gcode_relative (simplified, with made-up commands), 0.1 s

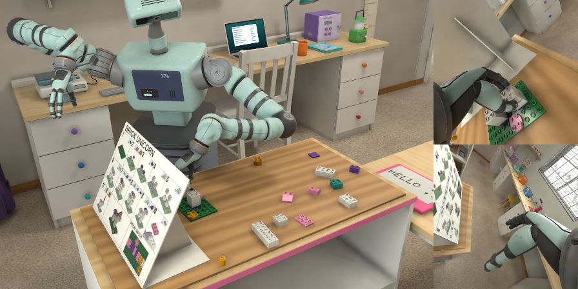R 515 -152 333, 3 0 -100, 100 0 3, 81, tips 13 -10 103, 18 89 104, 3 89 105. L 455 175 65, 3 -3 -100, -70 72 -4, 28, tips 13 -20 104, 20 -60 105, 5 -61 105. Base. Camera 1596 545 797, -87 -20 -45, -20 98 -4

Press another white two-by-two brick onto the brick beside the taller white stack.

T2 G91 G1 X-0.4 Y-0.5 Z-0.8 A0.0 B0.0 C0.0 S13.6
